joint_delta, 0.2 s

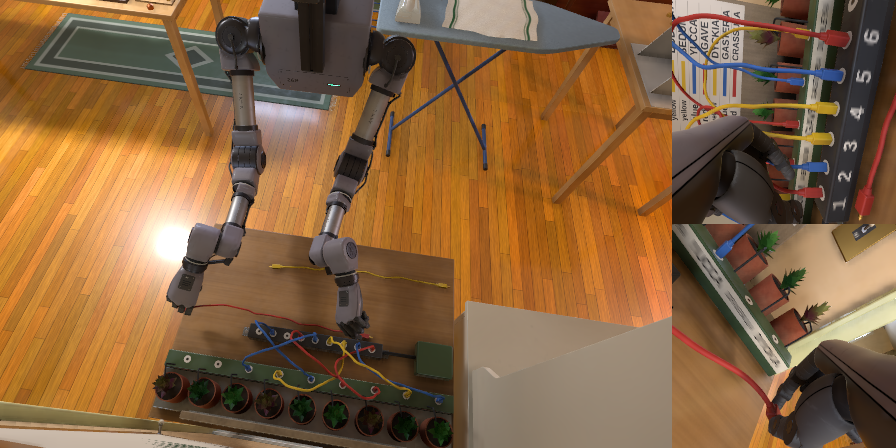R joints 35 -7 65 -28 -52 1, 712 -267 65, 20 -35 -92, 98 4 20, 0, tips 15 36 124, 21 56 125, 5 45 63, -12 43 56, -28 40 51. L joints 32 -15 64 -52 -42 -9, 715 228 96, 35 66 -67, -93 32 -17, 11, tips 15 -28 125, 22 -65 126, 5 -44 74, -11 -40 66, -27 -38 59. Torso joints 458. Base. Camera 988 155 1158, -48 -3 -87, -13 99 3

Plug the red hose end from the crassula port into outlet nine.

R525486456496521495501t506523491i498480490m500500500r500500500l500500500 L500500500501500500499t500500500i500501500m500500499r500500499l500500500 B495505481
